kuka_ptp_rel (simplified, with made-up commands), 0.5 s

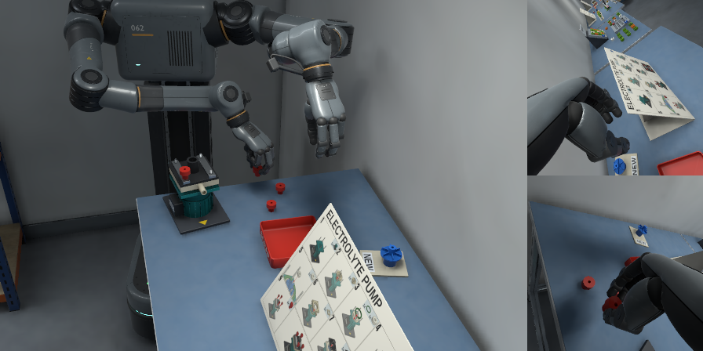R joints 77 7 -91 103 37 -63 72, 343 274 98, -3 -1 -100, 60 80 -3, 18, tips 16 29 123, 25 62 124, 6 65 125, -14 43 56. L joints 61 78 -40 95 66 -83 48, 654 399 367, -1 1 -100, -94 -34 1, 33, tips 16 -22 124, 26 -72 125, 6 -72 125, -13 -41 67. Torso joints 682. Base. Camera 1760 263 1066, -82 1 -58, 0 100 2

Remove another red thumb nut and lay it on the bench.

R: PTP_REL {A1 -6.37, A2 -8.77, A3 -6.02, A4 -10.24, A5 -8.08, A6 -9.67, A7 19.85}
R: GRIP(2.9)
R: SET_thumb({thumb_x 0.2, thumb_y -1.3, thumb_z 0.1})
L: PTP_REL {A1 -0.11, A2 -0.01, A3 -0.04, A4 0.10, A5 -0.08, A6 0.09, A7 0.10}
L: GRIP(33.5)
SET_torso({t1 1.2})
